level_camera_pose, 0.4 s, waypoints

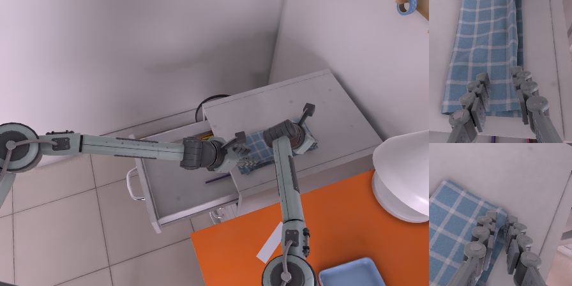R 274 809 518, 53 74 41, 61 0 -79, 12. L 90 804 460, 61 70 37, 53 -1 -85, 28. Camera 962, -1 85 53, 100 1 0
R569702379553574541561500421012 L522701365561570537553499415028

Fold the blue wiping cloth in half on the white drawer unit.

R571706380555573540558500419020 L523707362561571537552499415028
